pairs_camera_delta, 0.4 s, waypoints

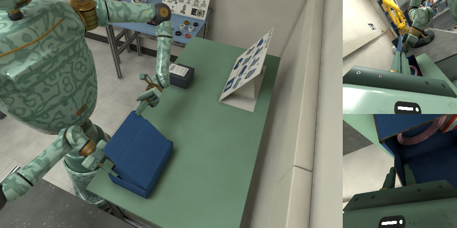R -208 217 865, 74 63 21, 48 -73 50, 24. L -138 -5 922, -44 70 -56, -64 19 74, 2. Base. Camera 1726, -1 -62 -78

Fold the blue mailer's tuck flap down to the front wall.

R: position x=-10 y=-7 z=-2 rotation rx=+0.4 ry=-0.6 rz=+0.4 | L: position x=+1 y=+0 z=+0 rotation rx=+0.2 ry=-0.2 rz=+0.1 grip=-1 | base forward=+0 left=+0 turn_left=+0.0
